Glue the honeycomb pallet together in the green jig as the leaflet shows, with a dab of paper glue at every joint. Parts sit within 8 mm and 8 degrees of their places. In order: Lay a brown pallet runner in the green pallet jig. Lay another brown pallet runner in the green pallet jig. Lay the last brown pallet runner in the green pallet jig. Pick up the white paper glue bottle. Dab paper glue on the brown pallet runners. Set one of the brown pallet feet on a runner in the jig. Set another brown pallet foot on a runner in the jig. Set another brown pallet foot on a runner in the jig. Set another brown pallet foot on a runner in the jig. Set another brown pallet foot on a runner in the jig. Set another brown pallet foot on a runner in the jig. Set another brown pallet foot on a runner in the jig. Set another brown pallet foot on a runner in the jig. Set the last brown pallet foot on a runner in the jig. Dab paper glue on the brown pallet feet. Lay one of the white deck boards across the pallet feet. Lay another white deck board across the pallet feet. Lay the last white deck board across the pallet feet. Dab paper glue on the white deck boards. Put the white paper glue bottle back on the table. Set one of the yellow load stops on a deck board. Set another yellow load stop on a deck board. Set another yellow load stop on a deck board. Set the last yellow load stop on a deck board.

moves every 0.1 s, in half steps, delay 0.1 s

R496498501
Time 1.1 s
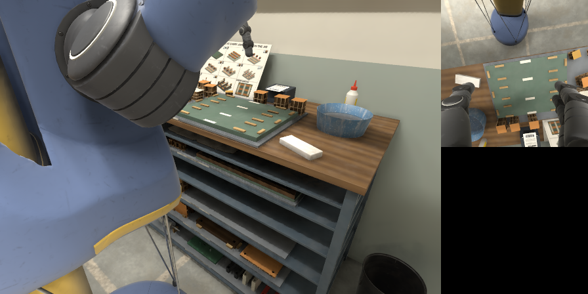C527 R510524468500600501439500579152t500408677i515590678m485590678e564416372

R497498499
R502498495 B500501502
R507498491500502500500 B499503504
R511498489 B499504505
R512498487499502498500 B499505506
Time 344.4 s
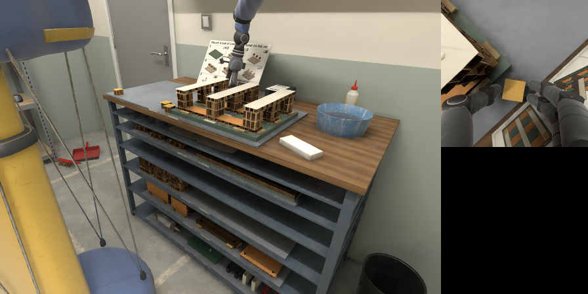C527 R516589572482598499494500600051t500463676i515537678m485536678e545451477

hold
Rt500504500i500496500m500496500
Rt500510500i500489500m500495500
Rt500505500i500490500m500495500
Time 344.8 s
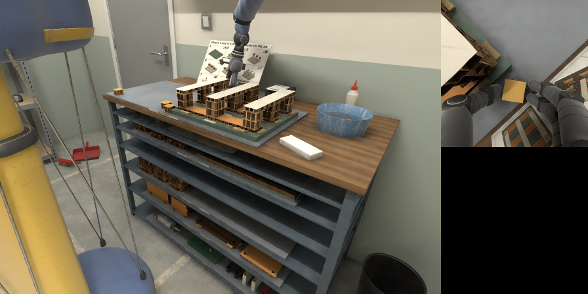C527 R516590572482598499494499600050t500463676i515536678m485536678e545451477

Rt500505500i500495500m500495500
Rt500499500i500500499m500495500
Rt500505499i500496499m500496499
Rt500516495i500487497m500489497
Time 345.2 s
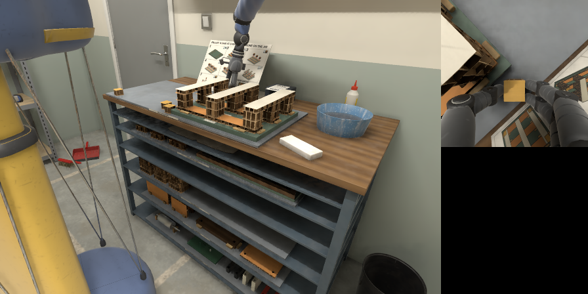C527 R516590572482598499494500600038t500469677i515529678m485530678e545451477

Rt500526490i500480494m500482494
Rt500526490i500480494m500482494
Rt500523491i500481494
Rt500521493m500483495
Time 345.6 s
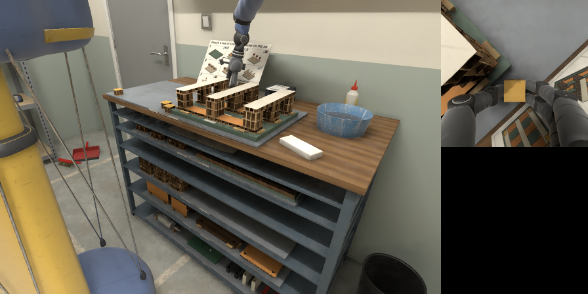C527 R516590572482598499494500600034t500472676i515527678m485529678e545451477

Ri500482495m500484495
Rt500520493i500483495
Rm500485496
Rt500519494i500484495
hold
R500496500
Rt500518494m500486496
R497496499i500485495
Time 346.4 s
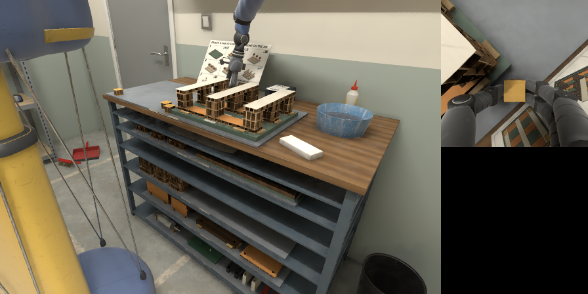C527 R516590572482598499494500600034t500471676i515527678m485529678e545451477

hold
Rm500487496
R497486499
R497466499
R501436493
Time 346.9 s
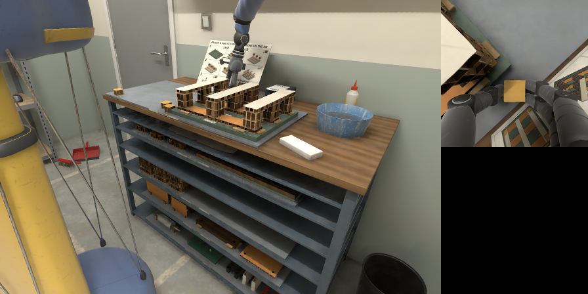C527 R516589572482598499494500600034t500471676i515527678m485529678e545451477

R509406484499496498500
R523390467500490500500e521444461
R539398446498482501500
R556420424498476501500
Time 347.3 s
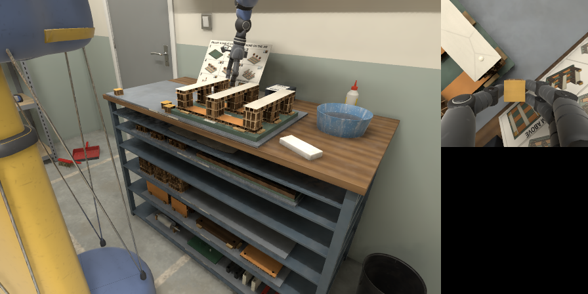C527 R518572569483599499490499600034t500471676i515527678m485529678e549442470

R568444411498470501500
R574464404498468501500
R577474401498468501500e520484425
R578480398497466499500e520482425
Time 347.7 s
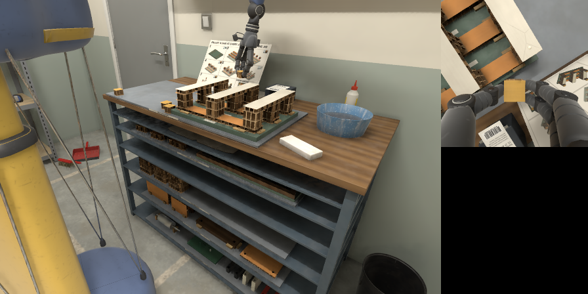C527 R532560552483599496471499596034t500471676i515527678m485529678e555435453

R578480398499466498500
R576480399499466498500
R576482399497468499500
R577482401498468501500
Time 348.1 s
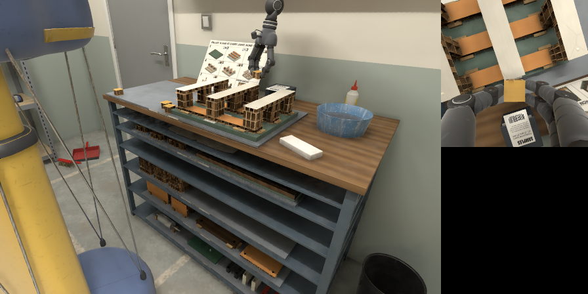C527 R547556533485599493452499588034t500471676i515527678m485529678e559433435

R578484400498466501500e506498429
R577486401499468498500e502498435
R573486402499468498500
R558498423499474498500
